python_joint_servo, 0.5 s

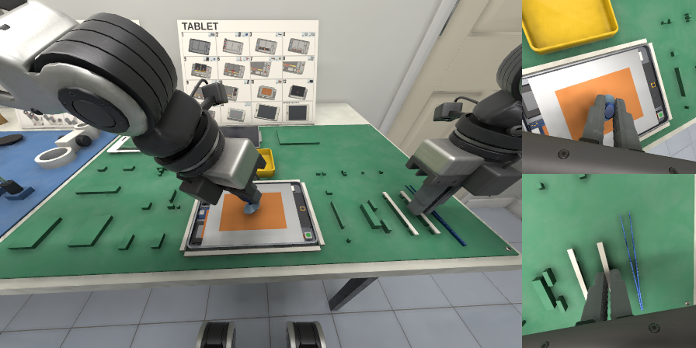R joints 117 74 -98 130 -72 99 -125, 312 -276 20, 0 0 -100, 4 -100 0, 6. L joints 131 36 -106 135 101 -52 73, 317 19 43, 27 -39 -88, -47 -85 23, 11. Torso joints 163. Base. Head 0 41. Camera 124 0 260, 75 0 -66, 0 -100 0
right.servo_j([2.050, 1.294, -1.709, 2.270, -1.263, 1.727, -2.188])
right.gripper.move(0.006)
left.servo_j([2.286, 0.625, -1.857, 2.353, 1.754, -0.916, 1.278])
left.gripper.move(0.011)
torso.move(0.163)
base.move(0.000, 0.000, 0.000)
head.move(0.000, 0.722)

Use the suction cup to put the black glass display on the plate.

right.servo_j([2.049, 1.295, -1.710, 2.271, -1.264, 1.726, -2.189])
right.gripper.move(0.007)
left.servo_j([2.288, 0.624, -1.850, 2.225, 1.804, -1.002, 1.210])
left.gripper.move(0.000)
